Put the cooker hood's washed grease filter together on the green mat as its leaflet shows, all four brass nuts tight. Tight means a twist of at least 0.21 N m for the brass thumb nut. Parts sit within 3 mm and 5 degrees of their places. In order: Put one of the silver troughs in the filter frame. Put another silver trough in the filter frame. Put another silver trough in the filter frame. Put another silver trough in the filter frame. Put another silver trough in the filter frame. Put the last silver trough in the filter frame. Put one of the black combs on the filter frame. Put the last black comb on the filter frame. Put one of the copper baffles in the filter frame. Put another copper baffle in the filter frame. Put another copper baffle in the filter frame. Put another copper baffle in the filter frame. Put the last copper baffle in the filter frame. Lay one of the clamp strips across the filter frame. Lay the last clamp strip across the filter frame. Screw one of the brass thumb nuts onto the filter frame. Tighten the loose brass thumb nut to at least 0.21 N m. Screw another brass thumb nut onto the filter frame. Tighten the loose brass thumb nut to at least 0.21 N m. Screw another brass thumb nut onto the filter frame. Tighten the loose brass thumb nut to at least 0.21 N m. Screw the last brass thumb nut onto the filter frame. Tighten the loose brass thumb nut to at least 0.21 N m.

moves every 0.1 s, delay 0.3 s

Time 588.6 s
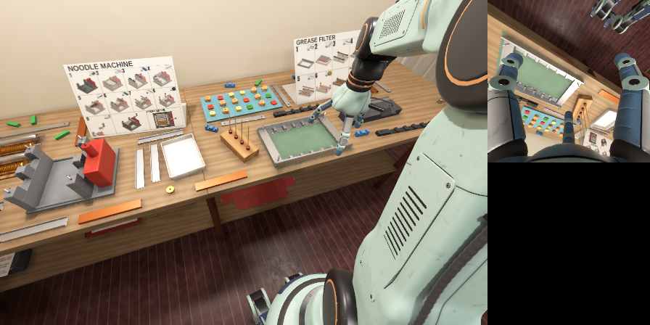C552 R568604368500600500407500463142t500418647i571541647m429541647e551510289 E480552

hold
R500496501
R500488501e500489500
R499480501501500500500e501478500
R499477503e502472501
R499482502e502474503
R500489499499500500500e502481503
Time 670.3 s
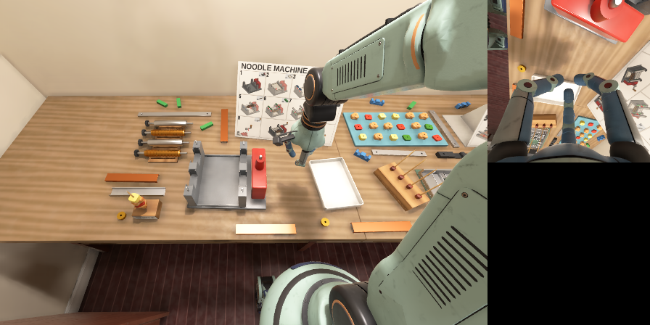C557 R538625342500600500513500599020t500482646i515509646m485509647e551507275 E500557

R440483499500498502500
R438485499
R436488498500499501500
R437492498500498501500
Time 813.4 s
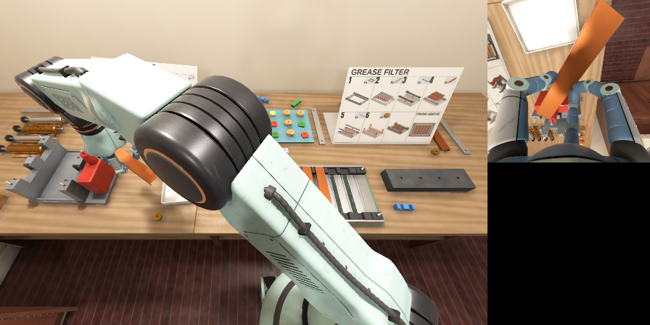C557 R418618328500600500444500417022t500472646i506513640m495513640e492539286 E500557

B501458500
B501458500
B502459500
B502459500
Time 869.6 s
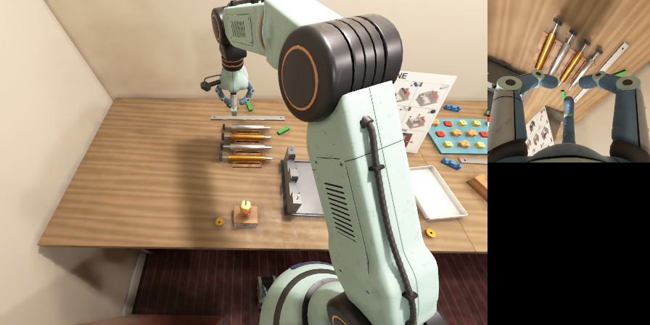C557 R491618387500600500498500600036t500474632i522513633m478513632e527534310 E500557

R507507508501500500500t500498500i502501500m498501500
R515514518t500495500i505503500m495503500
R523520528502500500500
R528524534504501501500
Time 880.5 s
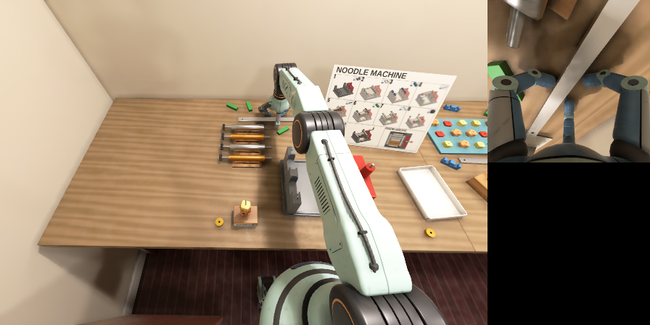C557 R535673429500600509498491600046t500470632i527516633m473516633e545594339 E500557

Rt500505496i491494492m508494493
Rt500514491i483489484m517489484
Rt500520487i478485477m522486477
Ri483486483m517486483
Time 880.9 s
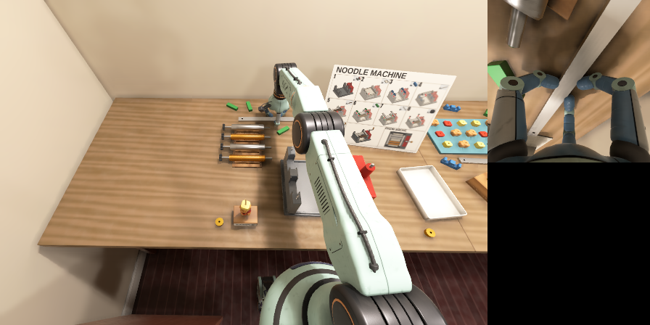C557 R535673429500600509498491600028t500475632i517512634m483511634e545594339 E500557

Rt500524486i486485487m514485487
hold
Rm514485486
Ri486484484m514485483
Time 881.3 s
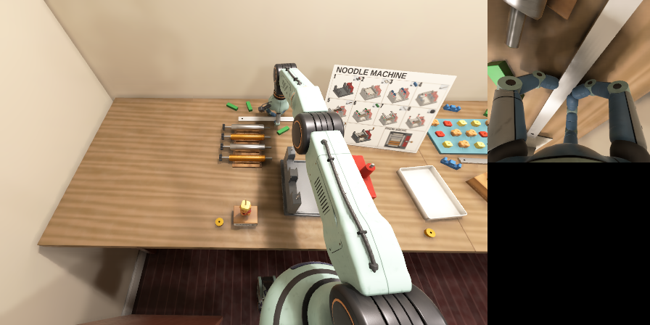C557 R535674429500600509498491600018t500475631i506511625m493511626e545595339 E500557

hold
R500501501
R500499501
R500494501
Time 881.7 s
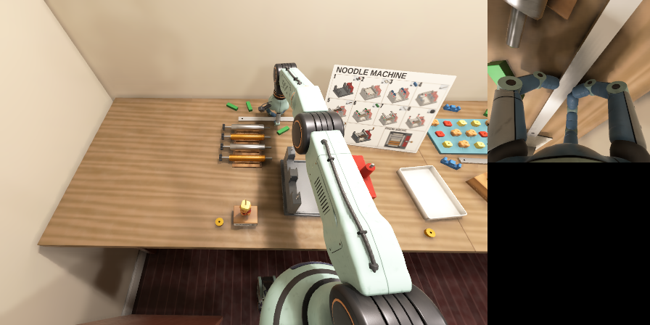C557 R535673429500600509498491600017t500476632i506511627m493511628e545595339 E500557

R500487501
R500477501
R500470500
R500466500
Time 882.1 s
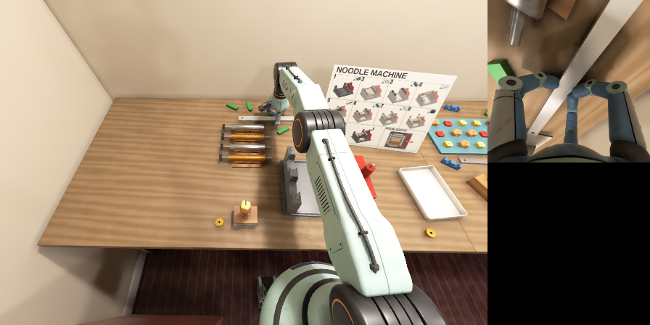C557 R535673429500600509498491600017t500476633i506511628m493511628e545593338 E500557

R500469499t500522485i487485484m514485483
R500481499
hold
hold
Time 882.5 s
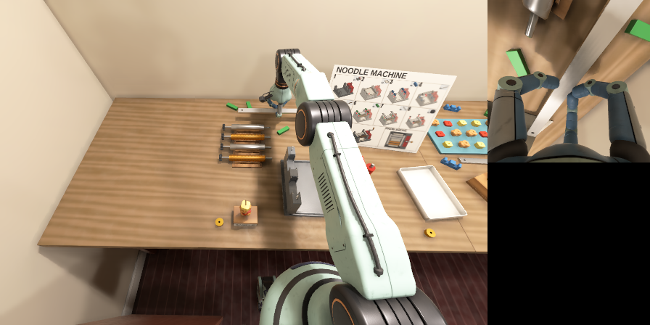C557 R535659429500600510498490599017t500476633i506511628m493511628e545585338 E500557

hold
R492488495
R483476489499499500500
R474463484498499500500
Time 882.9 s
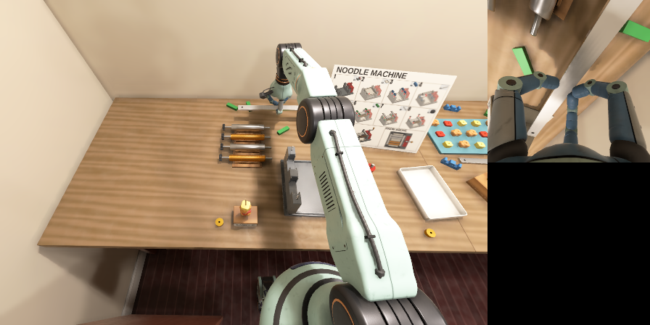C557 R535656429500600510498490600017t500476633i506511628m493511628e545582337 E500557

R469457481t500522486
R468450482498500500500
R470449483497500500500
R472451482497500500500
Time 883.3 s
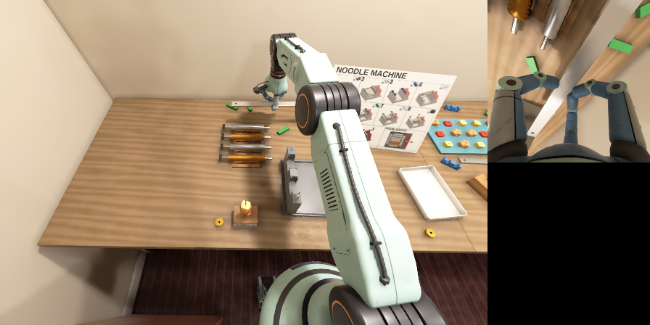C557 R528647425499600508497492600017t500476633i506511628m493511628e542572335 E500557

R475453477497500500500
R482463465497499500500
R491474454497499501500
R511491455497500501500
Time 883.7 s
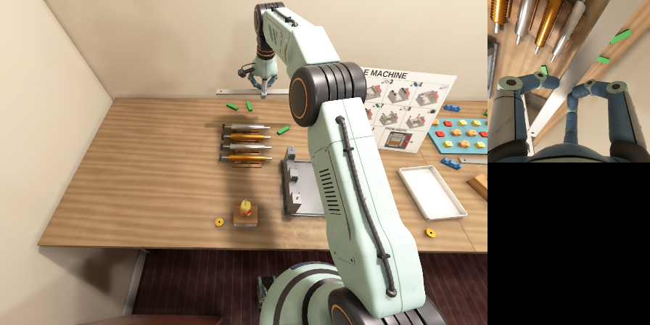C557 R515626417500600506497494600017t500476633i506511628m493511628e536558329 E500557

R526505461497500500500
R529511473
R523509483498500500500
R513505491t500521487m513485484
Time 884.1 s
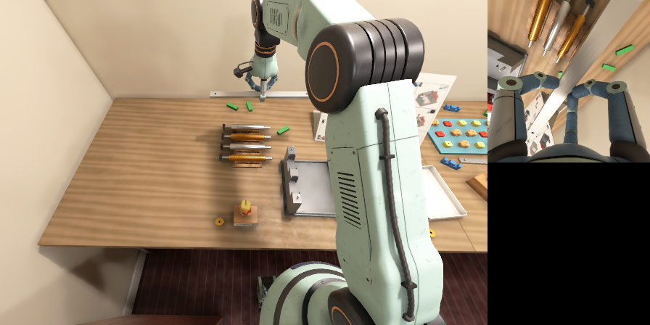C557 R515616398499600502496498600017t500476633i506511628m493511628e537537316 E500557

R505501498
hold
R500500500
hold
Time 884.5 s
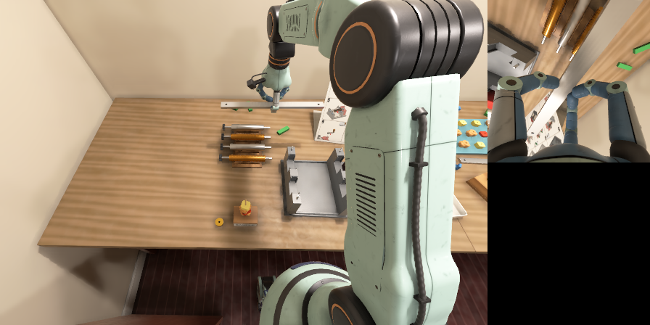C557 R523619391499600500496500600017t500476633i506511628m493511628e542530310 E500557

B500499500
B500497500
B499494500
B499492500
B499490500
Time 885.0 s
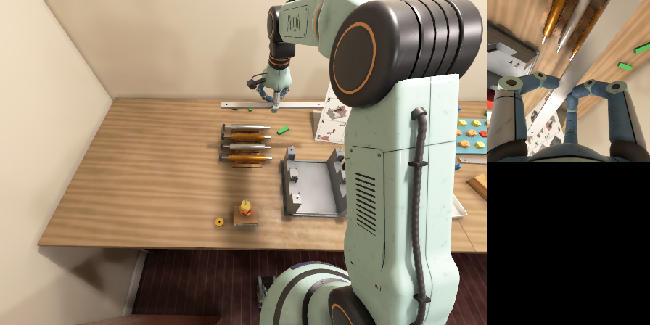C557 R523619391499600500496500600017t500476633i506511628m493511628e542530310 E500557

B499488500
B498485500
B498483500
B498481500
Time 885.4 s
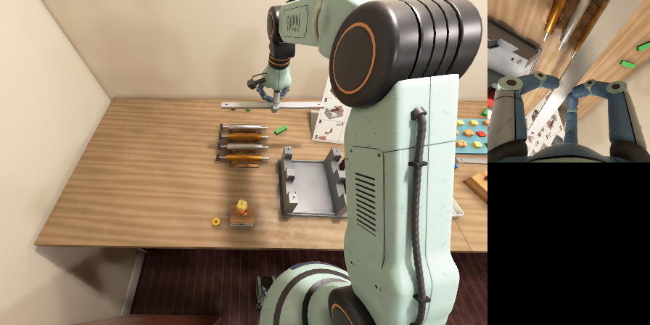C557 R523619391499600500496500600017t500476633i506511628m493511628e542530310 E500557

B498479499
B497477499
B497476500
B497473500
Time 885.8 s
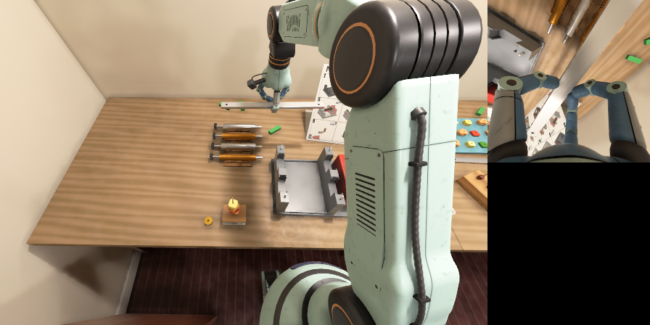C557 R523619391499600500496500600017t500476633i506511628m493511628e542530310 E500557

B497471500
B496470500
B496469500
Rm514485483 B496468499
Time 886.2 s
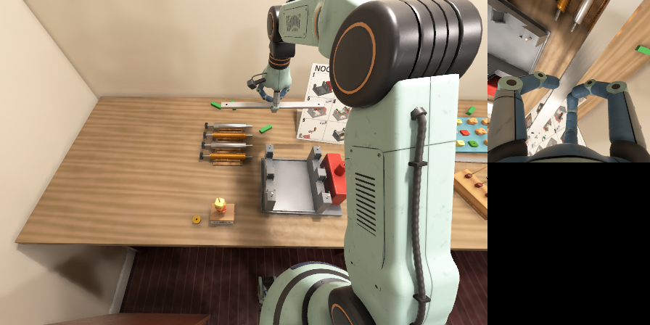C557 R523619391500600500496500600017t500476633i506511628m493511628e542530310 E500557

B496466499
B496465500
B496463500
B496463500
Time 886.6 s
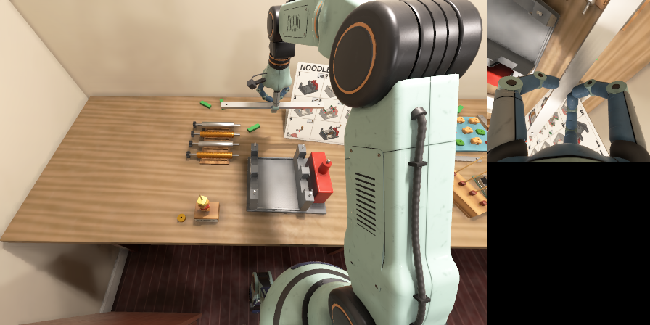C557 R523619391500600500496500600017t500476633i506511628m493511628e542530310 E500557

B496462499
B496461499
B496460500
B496461500
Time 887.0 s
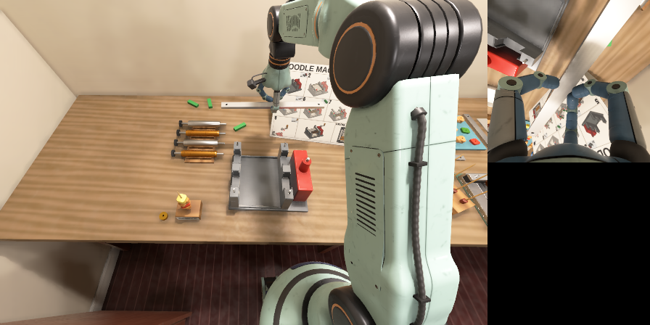C557 R523619391499600500496500600017t500476633i506511628m493511628e542530310 E500557

B495459500
B495459499
B495460499
B495460500
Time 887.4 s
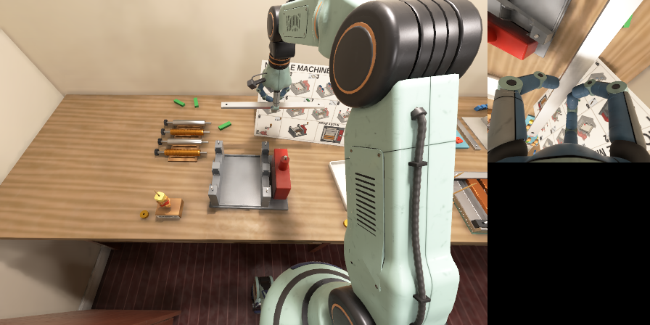C557 R523619391499600500496500600017t500476633i506511628m493511628e544530310 E500557

B495459500
B496460500
B496461499
B496462499
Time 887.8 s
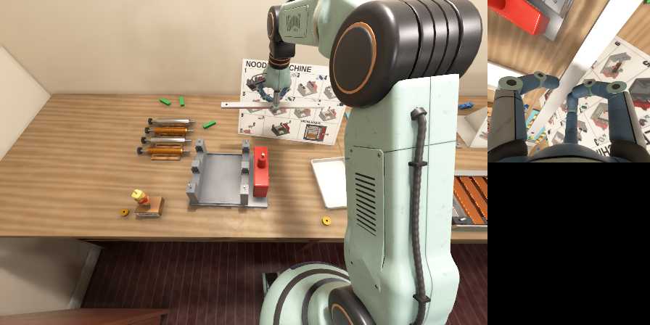C557 R523619391499600500496500600017t500476633i506511628m493511628e542530310 E500557

Rt500521488i487484483m514485482 B496462500
B496462500
B495463500
B496465499
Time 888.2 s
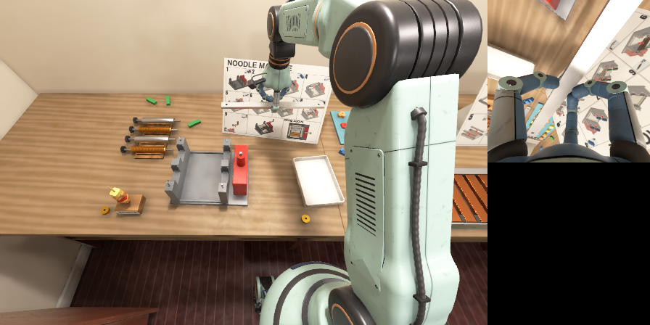C557 R523619391499600500496500600017t500476633i506511628m493511628e541530310 E500557

B496467499
B496468500
B496469500
B497470500
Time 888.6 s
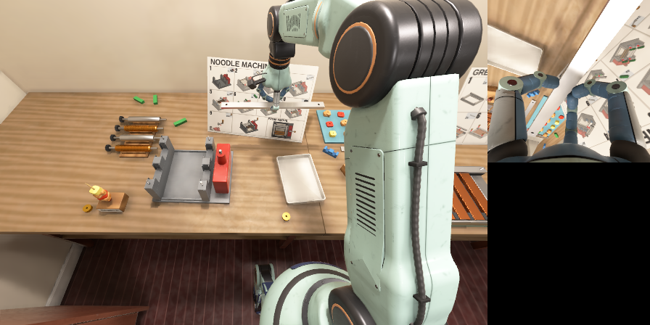C557 R523619391499600500496500600017t500476634i506511627m493511628e541530311 E500557

B497471500
B497474500
B497476499
B498478499
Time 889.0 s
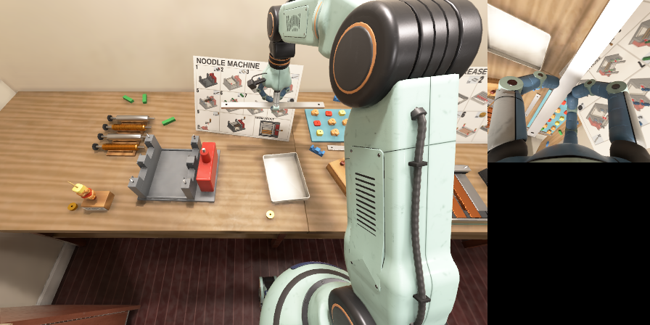C557 R523619391499600500496500600017t500476634i506511627m493511628e542530310 E500557

B498479500
B498481500
B498484500
B498486500
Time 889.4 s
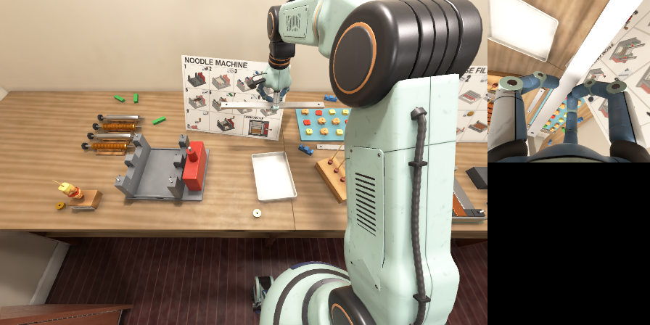C557 R523619391499600500496500600017t500476634i506511627m493511628e542530310 E500557

B498488500
B499490500
B499492500
B500494500
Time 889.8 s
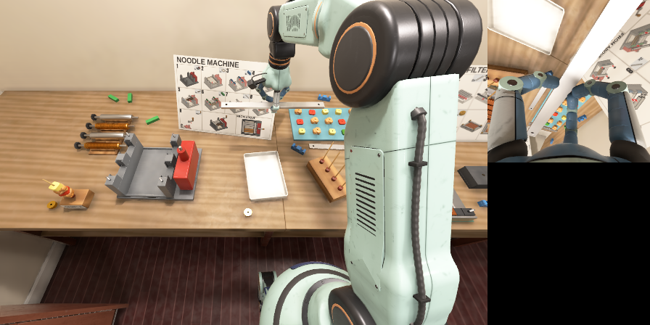C557 R523619391499600500496500600017t500476634i506511627m493511628e541530310 E500557

hold
hold
B499498500
B499496500
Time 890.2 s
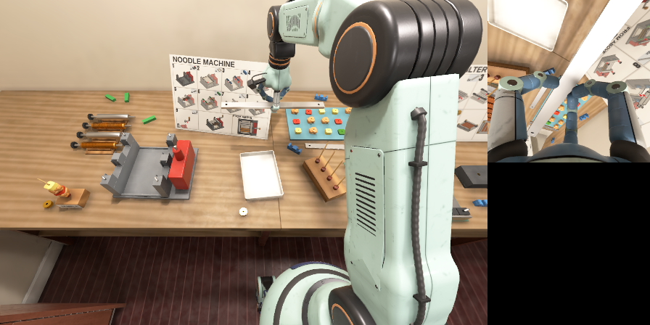C557 R523619391499600500496500600017t500476634i506511627m493511628e542530310 E500557

B500494500
B500491500
B499489500
B499487500
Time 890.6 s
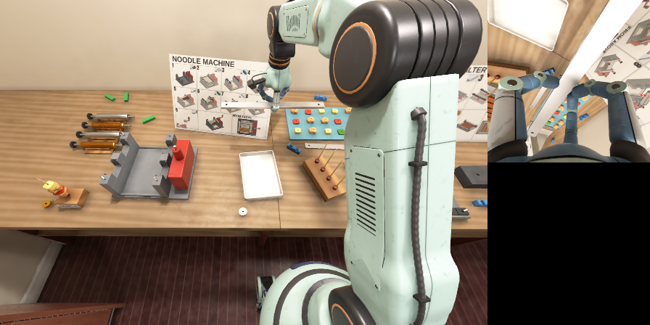C557 R523619391500600500496500600017t500476634i506511627m493511628e543530310 E500557

B499485500
B499483500
B499481500
B499479501
